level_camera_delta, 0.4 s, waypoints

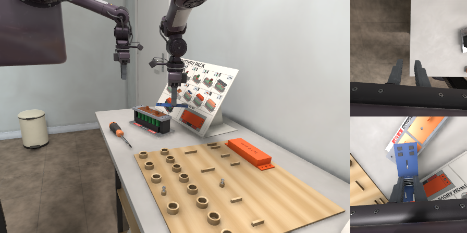R 7 257 893, 0 100 -1, 1 1 100, 17. L -249 218 1172, 0 100 0, 35 0 -94, 23. Base. Camera 389, 2 34 94, 100 -5 0

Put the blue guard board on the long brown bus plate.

R465500547500563499483 L500499500500500500500 B500500500
